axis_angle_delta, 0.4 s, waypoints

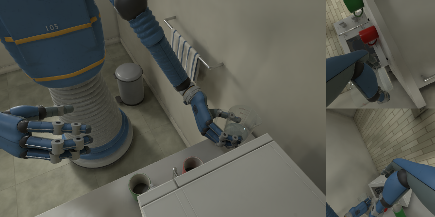R 742 -18 367, -1 93 -37, 90 17 39, 154, tips 26 -17 196, 37 167 199, 7 168 200, -22 168 194. L 856 547 86, 67 73 -17, -74 68 -1, 98, tips 28 -11 198, 37 -134 200, 7 -136 199, -22 -138 193. Camera 1185 45 882, -56 28 -78, 44 90 0

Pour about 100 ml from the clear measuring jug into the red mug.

right position: 0.0 0.0 0.0; rotation: 0.50 -0.81 -0.31 0.1
left position: -0.1 0.0 0.1; rotation: 0.96 -0.04 0.28 0.1; gripper: 8.3; thumb: -0.2 -3.3 -0.3; index: 0.0 1.8 -0.1; middle: 0.0 1.0 -0.1; ring: 0.0 0.3 0.0
